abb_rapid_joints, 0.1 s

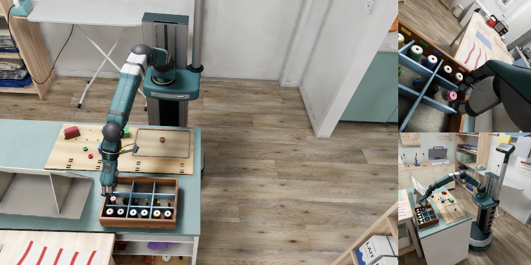R joints 9 46 70 27 0, 773 -104 93, 1 0 -100, 99 -17 1, 24, tips 15 27 124, 22 67 126, 4 67 125. Torso joints 588. Base. Camera 1401 212 1133, -68 0 -73, -5 100 6
MoveAbsJ [9.5,45.8,69.8,27.1,0.1], vmax, fine, tool0;
g_MoveTo 24.3;
Set_thumb [15.4,27.4,124.4];
Set_index [21.6,66.7,125.7];
Set_middle [3.9,66.7,125.0];
Set_torso [587.6];
Set_base [0.0,0.0,0.0];

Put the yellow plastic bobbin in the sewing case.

MoveAbsJ [10.5,39.2,81.5,22.0,0.1], vmax, fine, tool0;
g_MoveTo 26.4;
Set_thumb [15.4,25.9,124.4];
Set_index [21.6,67.9,125.7];
Set_middle [4.0,67.8,125.0];
